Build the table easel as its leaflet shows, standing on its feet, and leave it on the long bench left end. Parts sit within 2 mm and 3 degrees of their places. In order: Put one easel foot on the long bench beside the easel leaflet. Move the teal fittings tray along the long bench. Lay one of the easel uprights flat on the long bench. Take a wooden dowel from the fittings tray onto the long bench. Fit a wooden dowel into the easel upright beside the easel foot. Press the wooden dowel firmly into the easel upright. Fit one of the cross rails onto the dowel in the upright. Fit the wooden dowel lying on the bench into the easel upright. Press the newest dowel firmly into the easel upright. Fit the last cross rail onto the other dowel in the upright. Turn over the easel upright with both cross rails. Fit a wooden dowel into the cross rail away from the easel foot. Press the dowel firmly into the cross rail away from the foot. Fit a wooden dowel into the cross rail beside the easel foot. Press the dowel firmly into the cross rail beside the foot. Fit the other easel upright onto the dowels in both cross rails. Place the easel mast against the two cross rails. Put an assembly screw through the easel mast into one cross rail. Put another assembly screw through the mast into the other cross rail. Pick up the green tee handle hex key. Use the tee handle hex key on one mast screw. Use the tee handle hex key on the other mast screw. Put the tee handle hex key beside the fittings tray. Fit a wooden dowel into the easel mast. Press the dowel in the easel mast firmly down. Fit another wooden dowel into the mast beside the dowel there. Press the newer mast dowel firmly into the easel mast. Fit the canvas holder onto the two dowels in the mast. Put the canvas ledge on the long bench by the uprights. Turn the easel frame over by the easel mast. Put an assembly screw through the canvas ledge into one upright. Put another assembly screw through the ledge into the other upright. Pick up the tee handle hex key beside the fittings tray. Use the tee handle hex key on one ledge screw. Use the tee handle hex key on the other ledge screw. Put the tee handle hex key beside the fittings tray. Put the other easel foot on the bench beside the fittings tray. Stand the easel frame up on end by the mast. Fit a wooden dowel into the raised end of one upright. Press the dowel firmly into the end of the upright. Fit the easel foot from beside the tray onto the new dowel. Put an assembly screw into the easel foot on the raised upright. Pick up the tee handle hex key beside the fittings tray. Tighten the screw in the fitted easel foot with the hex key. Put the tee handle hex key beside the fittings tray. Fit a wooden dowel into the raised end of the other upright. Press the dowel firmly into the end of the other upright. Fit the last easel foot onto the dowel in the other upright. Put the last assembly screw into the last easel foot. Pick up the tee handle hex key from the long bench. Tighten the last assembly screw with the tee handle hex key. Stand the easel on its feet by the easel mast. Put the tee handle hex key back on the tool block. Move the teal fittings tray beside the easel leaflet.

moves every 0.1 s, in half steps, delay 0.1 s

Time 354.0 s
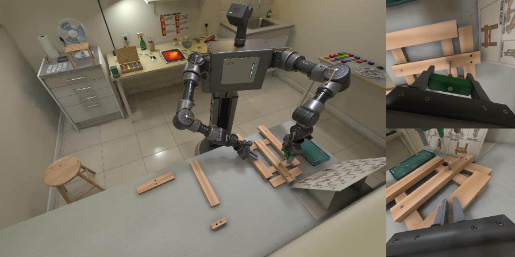C546 R595729403580556479474500403013e484661421 L628709392501600499488499401075e664608429

L499508494498618498500
L497508493498618498500e502502500
L497508493498618500500e504504501
L497508495498620500500e506506501
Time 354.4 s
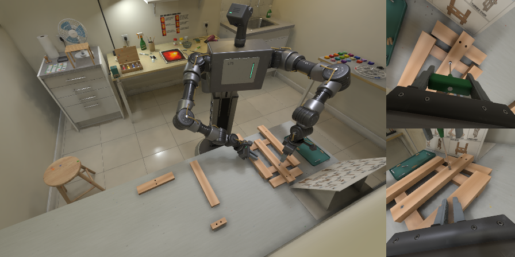C546 R595729403580556479474500403013e484661421 L627709391501600498420499440075e664608429

L497508495498620500500e504504501
L496508497498620500500e504504501
L496508497498618500500e502502500
L496508497498618500500e504504501
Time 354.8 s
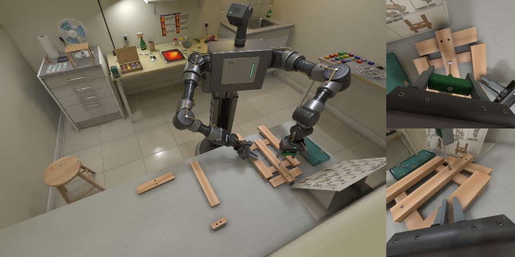C546 R595729403580556479474500403013e484661421 L627709390499600498403499526075e664608430

L496508499498620500500e500502500
L496508499498620500500e502504500
L498508502498622500500e500510498
L498508502500618500500e500508498
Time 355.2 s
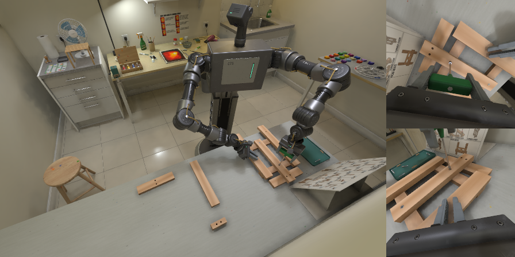C546 R595729403580556479474500403013e484661421 L626709391498600499453500588075e664608429

L500508502500618500500e504504501
L500508502500618500500e500502500
L502508502500620500500e494494499
L502508502500612500500e486486498
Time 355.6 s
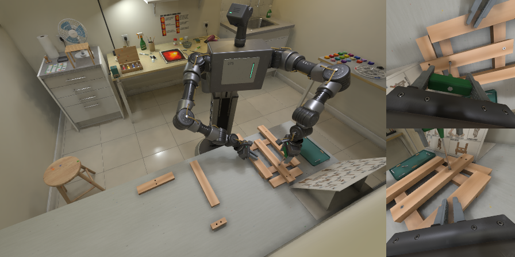C546 R595729403580556479474500403013e484661421 L626710392498600500521500598075e664608429

L502508500500576500500e488488498
L500508500500534500500e494496499
L500508498e500502500
Le500502500
